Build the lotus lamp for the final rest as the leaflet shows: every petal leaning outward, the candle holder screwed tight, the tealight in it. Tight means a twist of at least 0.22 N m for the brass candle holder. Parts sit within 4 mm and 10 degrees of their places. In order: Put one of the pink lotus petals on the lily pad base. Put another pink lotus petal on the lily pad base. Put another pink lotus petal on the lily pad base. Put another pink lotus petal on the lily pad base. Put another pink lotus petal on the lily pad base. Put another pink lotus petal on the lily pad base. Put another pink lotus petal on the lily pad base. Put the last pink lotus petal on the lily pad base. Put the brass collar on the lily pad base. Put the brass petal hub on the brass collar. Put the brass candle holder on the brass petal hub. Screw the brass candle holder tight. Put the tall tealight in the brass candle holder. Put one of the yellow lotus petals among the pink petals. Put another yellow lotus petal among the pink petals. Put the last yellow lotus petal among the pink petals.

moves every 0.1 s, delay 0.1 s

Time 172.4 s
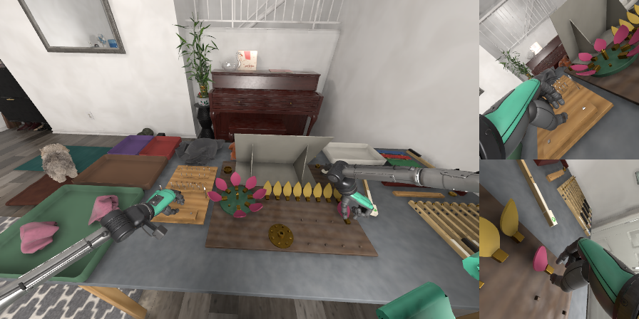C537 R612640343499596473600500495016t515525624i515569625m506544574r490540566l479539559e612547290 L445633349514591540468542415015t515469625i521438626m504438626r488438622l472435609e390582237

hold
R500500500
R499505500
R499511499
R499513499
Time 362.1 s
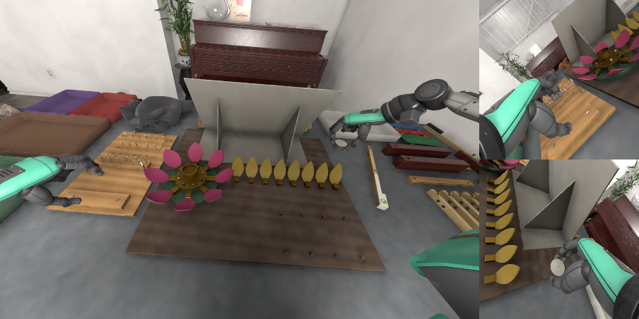C545 R592584353500600501428499570030t515525624i524571625m506570625r490543556l478542551e626532255 L414588309516591539466542416058t515490624i524416625m506417626r490459566l479461560e378540190

R496498471
R490497475
R484498478
R481500480499499500500
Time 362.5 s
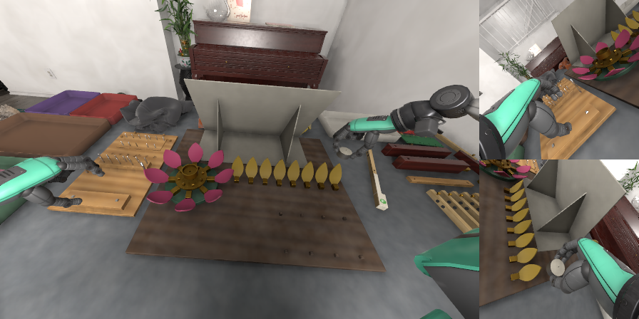C545 R588583342500600501428500570030t515525624i524571625m506569625r490543556l478542551e627527246 L414588309516591539466542416058t515490624i524416625m506417626r490459566l479461560e378540190

R480501481
R480501480500499500500
R481500480500499500500
R480499480
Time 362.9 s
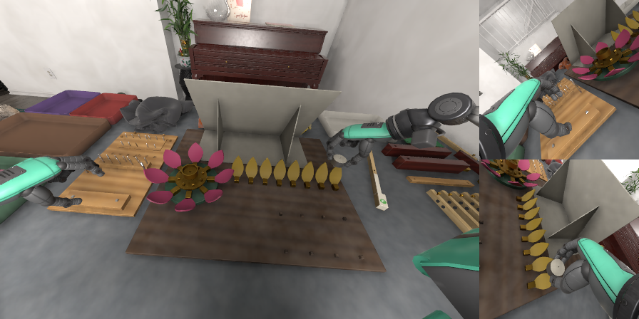C545 R580583334501600501427500569030t515525624i524571625m506569625r490543556l478542551e627525241 L414588309516591539466542416058t515490624i524416625m506417626r490459566l479461560e378540189

R479499480500499501500
R478500481500498501500
R476500483
R475500487
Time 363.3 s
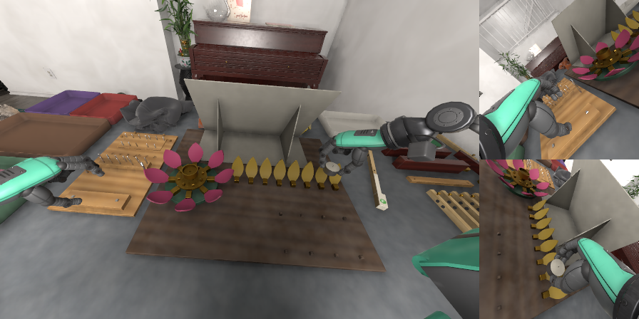C545 R570583325500600501426500567030t515525624i524571625m506569625r490543556l478542551e626522236 L414588309516591539466542416058t515490624i524416625m506417626r490459566l479461560e378540190

R474499491
R473500494
R473499497
R472499498
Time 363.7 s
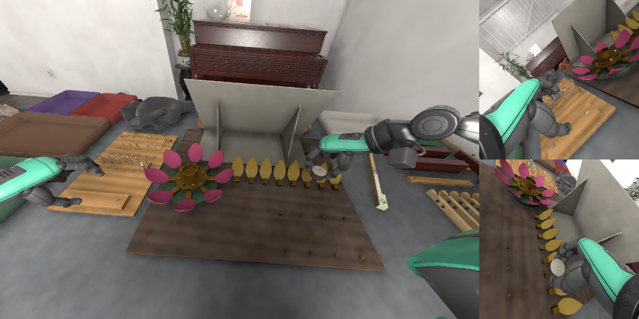C545 R558583322500600500426500567030t515525624i524571625m506569625r490543556l478542551e626522240 L414588309516591539466542416058t515490624i524416625m506417626r490459566l479461560e378540190

R470499499
R469500498
R470501498
R471500498
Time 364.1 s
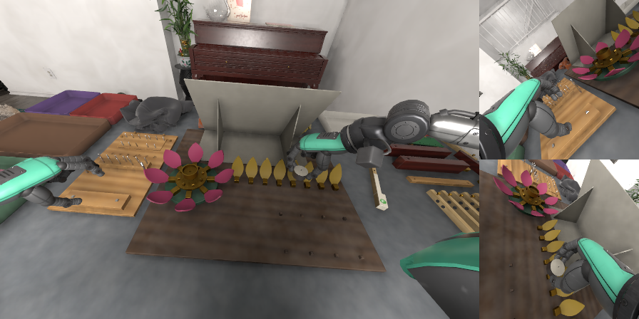C545 R546583322500600500426500567030t515525624i524571625m506569625r490543556l478542551e626524248 L414588309516591539466542416058t515490624i524416625m506417626r490459566l479461560e378540190

R472499499
R472500498
R471501497
R471502497t502519495m500492498
